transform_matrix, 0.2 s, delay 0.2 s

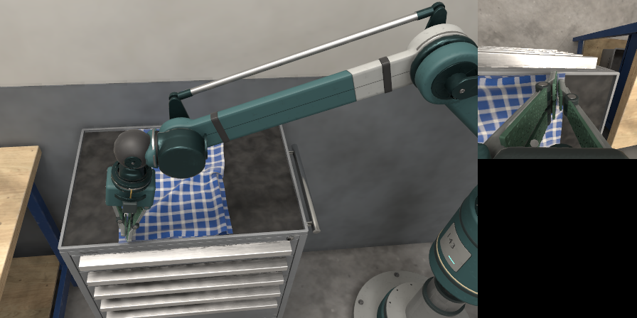R 1155 -5 57, 20 1 -98, 98 4 20, 2. Camera 963 621 1014, -10 -66 -74, -99 11 4
matrix: -0.039 0.978 0.203 1.155 0.999 0.038 0.011 -0.005 0.003 0.203 -0.979 0.057; gripper: 0.002

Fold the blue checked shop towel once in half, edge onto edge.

matrix: -0.039 0.979 0.201 1.160 0.999 0.038 0.011 -0.006 0.003 0.202 -0.979 0.062; gripper: 0.042
